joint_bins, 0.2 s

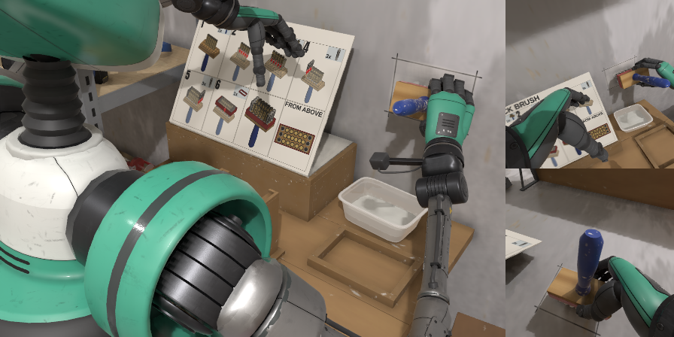R joints 38 40 -23 94 21 5 36, 684 -202 288, 85 46 -26, 29 1 96, 54, tips 15 9 125, 20 78 125, 4 78 125, -12 78 122, -28 79 110. L joints 106 44 -70 113 66 -76 75, 528 35 357, 18 -35 -92, -98 1 -20, 96, tips 15 12 123, 21 -104 125, 4 -106 126, -12 -107 122, -28 -105 102. Torso joints 230. Base. Camera -203 -494 692, 66 54 -53, 63 -78 -1

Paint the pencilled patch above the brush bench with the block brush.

125 126 128 125 127 132 126 105 128 128 128 128 128 128 128 128 128 128 128 128 128 128 128 128 128 128 128 128 128 128 255 128 128 128 128 128 128 128 128 128 128 128 128 128 128 128 128 128 128 128
